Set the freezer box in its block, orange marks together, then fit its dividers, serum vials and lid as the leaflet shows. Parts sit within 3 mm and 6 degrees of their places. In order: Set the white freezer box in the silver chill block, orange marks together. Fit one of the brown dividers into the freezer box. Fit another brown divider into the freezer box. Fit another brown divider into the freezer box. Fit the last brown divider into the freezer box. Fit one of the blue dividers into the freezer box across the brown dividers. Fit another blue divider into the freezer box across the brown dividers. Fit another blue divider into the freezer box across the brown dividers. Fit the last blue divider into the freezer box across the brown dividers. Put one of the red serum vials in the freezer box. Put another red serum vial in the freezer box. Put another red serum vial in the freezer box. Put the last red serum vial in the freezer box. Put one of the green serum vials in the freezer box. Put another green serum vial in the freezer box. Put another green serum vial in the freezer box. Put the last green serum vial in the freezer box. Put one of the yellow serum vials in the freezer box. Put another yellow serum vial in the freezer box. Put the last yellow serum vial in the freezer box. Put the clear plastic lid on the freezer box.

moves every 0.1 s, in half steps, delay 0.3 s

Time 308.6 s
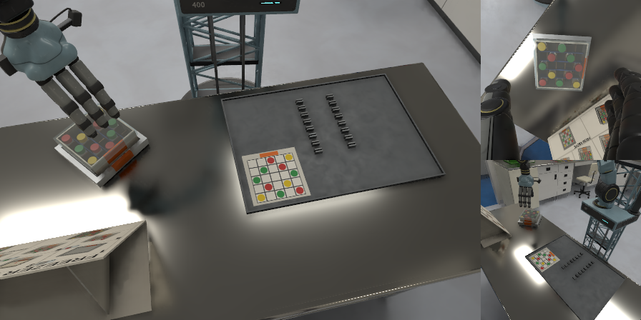C559 R409633363501600501579500439152t500407676i530591678m500591678r470590678e462495438

hold
hold
hold
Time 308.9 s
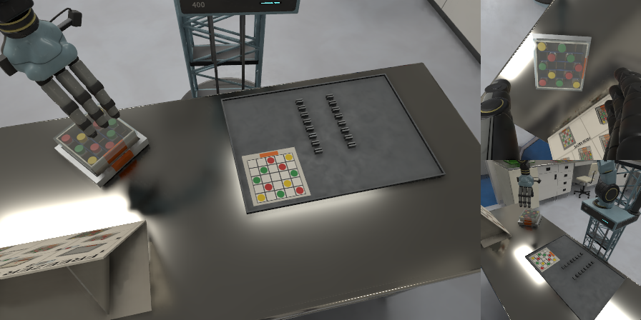C559 R409633363501600501579500439152t500407676i530591678m500591678r470590678e462495438

done
